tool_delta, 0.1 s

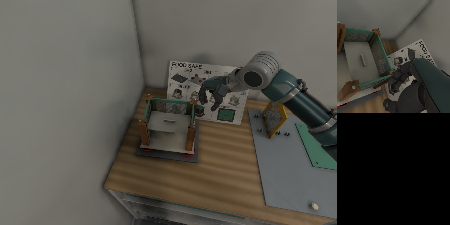R 144 415 403, 0 100 0, -57 0 82, 27, tips 15 26 125, 24 68 125, 6 68 125, -10 41 66, -22 39 59. Base. Head -5 49. Camera 717, 0 75 66, 100 0 0

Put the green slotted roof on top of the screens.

R501501500t500501500i500500500m500500500r500500500l500500500 B499496500
